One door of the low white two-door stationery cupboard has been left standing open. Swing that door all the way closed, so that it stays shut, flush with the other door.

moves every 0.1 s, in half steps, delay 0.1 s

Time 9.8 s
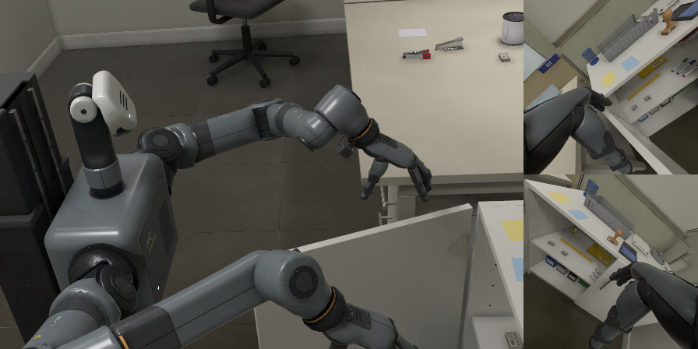C533 R522697417504600496599495491096t517487622i529606624m506607625r482607621e415661379 L552698520500600499400500509096t517513622i529394623m506393625r482393621e488691594

hold
L495502505498502498500
L489504516497506495500
L480512531496512491500
L472522542494518487500
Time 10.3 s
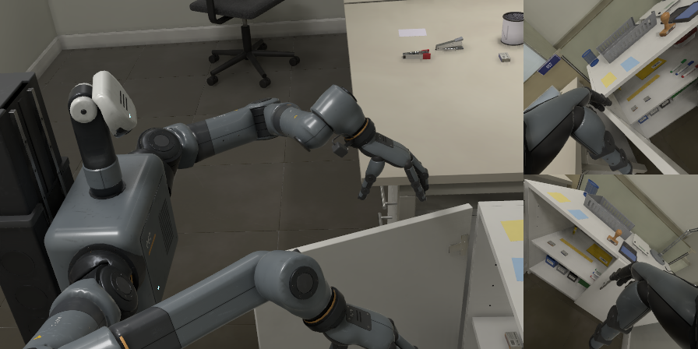C533 R522697417504600496599495491096t517487622i529606624m506607625r482607621e415661379 L549700523504600496401505514096t517513622i529394623m506393625r482393621e484693599

L464534550493522484500
L460546554493524482500
L458556551491524482500
L459562545491524482500
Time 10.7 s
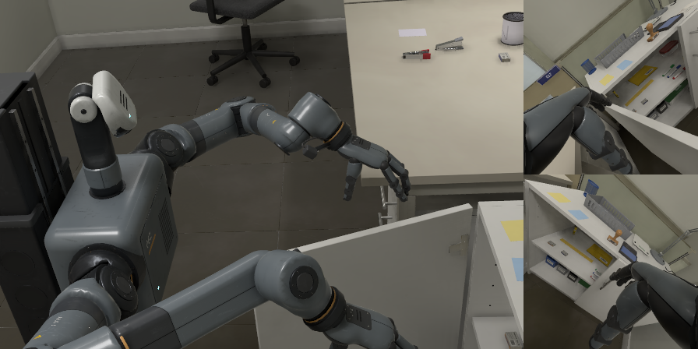C533 R522697417504600496599495491096t517487622i529606624m506607625r482607621e415661379 L542709534517598489407519530096t517513622i529394623m506393625r482393621e464699617

L461566537493524482500
L462572530493526482500
L466574520491526482500
L473572515491524482500
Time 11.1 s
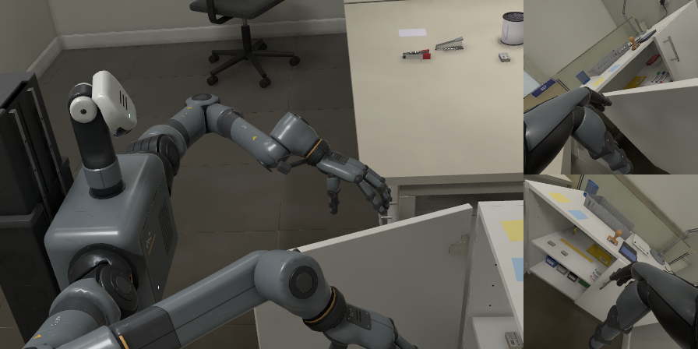C533 R522697417504600496599495491096t517487622i529606624m506607625r482607621e415661379 L534723540528594479418534546096t517513622i529394623m506393625r482393621e440701626

L478566508491522484500
L486558499493522484500
L493544493494518487500
L498532489496514489500
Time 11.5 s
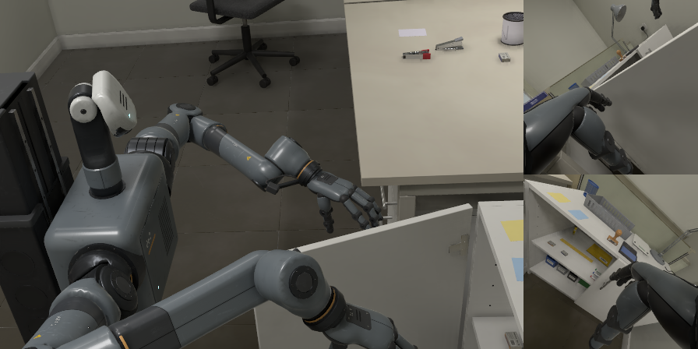C533 R522697417504600496599495491096t517487622i529606624m506607625r482607621e415661379 L531735539535589470432546556096t517513622i529394623m506393625r482393621e430708627

L502522488495510493500
L502514490497508495500
L501506494
L500502498
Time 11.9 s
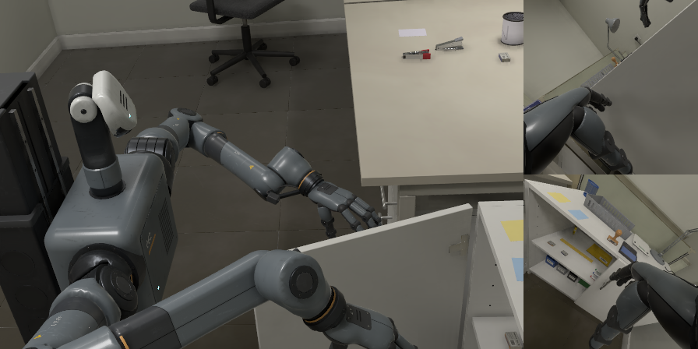C533 R522697417504600496599495491096t517487622i529606624m506607625r482607621e415661379 L531739537537586466437550559096t517513622i529394623m506393625r482393621e430710626

hold
hold
L501500492
L505500483
L507500475
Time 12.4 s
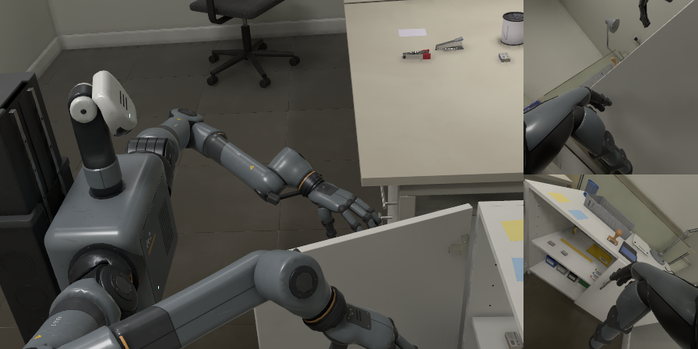C533 R522697417504600496599495491096t517487622i529606624m506607625r482607621e415661379 L531739536537586466437550559096t517513622i529394623m506393625r482393621e431712625

L508500467
L511500451500496500500
L514500437498492500500
L519502430500492500500i500496499
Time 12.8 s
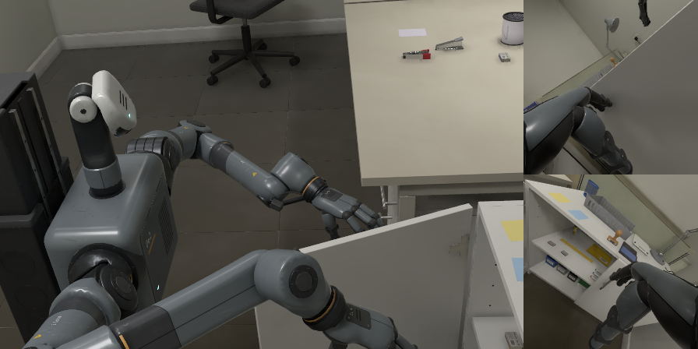C533 R522697417504600496599495491096t517487622i529606624m506607625r482607621e415661379 L534739528537586466435550557096t517513622i529397624m506393625r482393621e438725619

R500500498 L523500431500492500500i500496499
L527498434500492500500
L532498439500492500500i500499500
R500500500 L535500441500490498500
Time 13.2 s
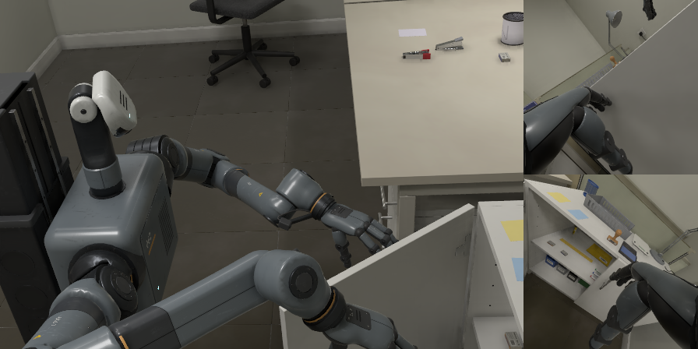C533 R522697417504600496599495491096t517487622i529606624m506607625r482607621e415661379 L541739512539587469431550553096t517513622i529393623m506393625r482393621e450736605

L539500444500490498500
L542498447500492500500
L544498451500492500500
L543500457500492500500
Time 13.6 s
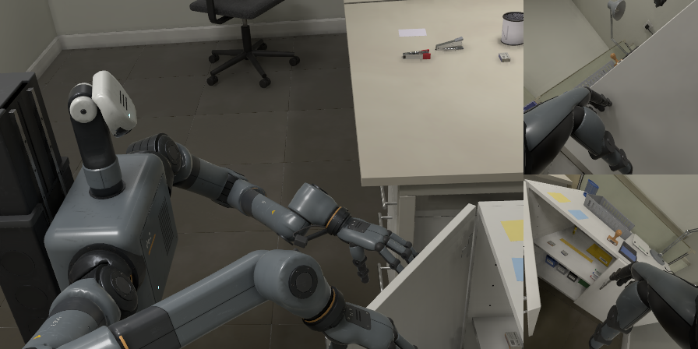C533 R522697417504600496599495491096t517487622i529606624m506607625r482607621e415661379 L550739500541587472428550548096t517513622i529395624m506393625r482393621e461741592

L541500465500492498500
L540498471498492498500
L537498474498492500500
L534500480500494500500
